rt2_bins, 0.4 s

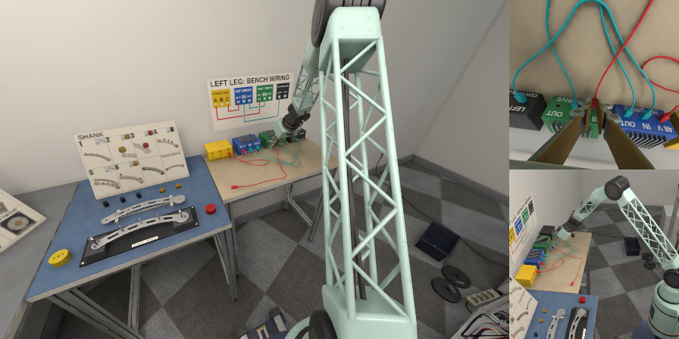R 948 -379 57, 61 0 -80, 0 100 0, 13. Base. Camera 59 173 614, 73 -34 -59, -42 -91 0

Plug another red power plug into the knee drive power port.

0 138 129 127 128 128 128 255 128 128 128
